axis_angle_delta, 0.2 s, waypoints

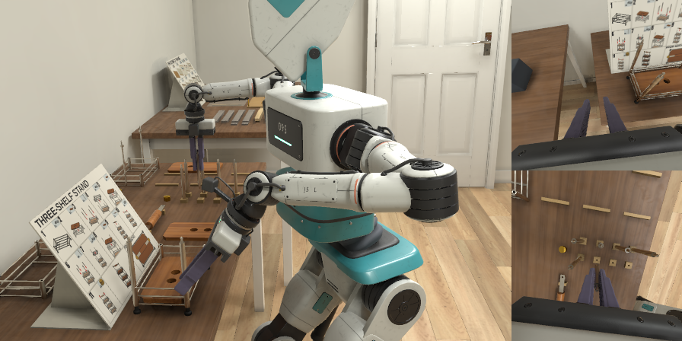R 205 -612 136, 1 0 -100, -89 45 -1, 11. L 472 233 173, 57 -29 -77, -46 -89 0, 32. Base. Camera 690 1235 729, -34 -89 -31, -93 37 -4

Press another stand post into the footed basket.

right position: 1.0 2.7 2.3; rotation: -0.02 0.12 0.99 4.0; gripper: 0.0
left position: 0.0 0.0 0.0
base: 0.0 0.0 0.0
